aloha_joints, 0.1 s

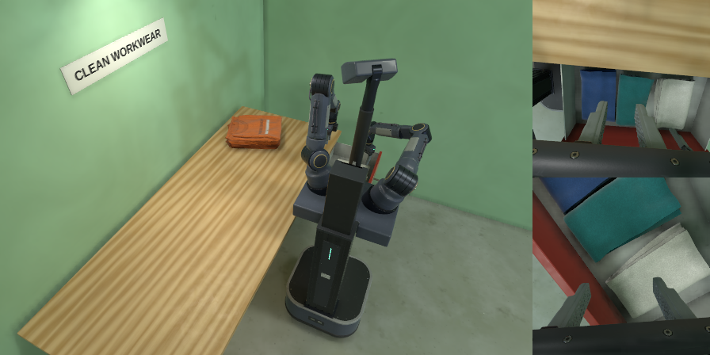R joints 2 82 43 71 -69 67 -93, 519 32 827, -7 4 -100, 46 89 1, 77. L joints -45 21 -50 120 -5 45 91, 371 225 1013, 0 0 -100, 100 0 0, 34. Torso joints 580. Base. Camera -1203 -139 2184, 66 32 -68, 42 -91 -1
[-0.779, 0.371, -0.867, 2.089, -0.096, 0.789, 1.586, 0.31, 0.041, 1.431, 0.751, 1.240, -1.200, 1.172, -1.631, 0.70, 0.580, 0.000, 0.000, 0.000]

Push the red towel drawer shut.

[-0.779, 0.371, -0.867, 2.089, -0.096, 0.789, 1.586, 0.31, 0.112, 1.398, 0.768, 1.279, -1.156, 1.170, -1.595, 0.70, 0.580, 0.000, 0.000, 0.000]
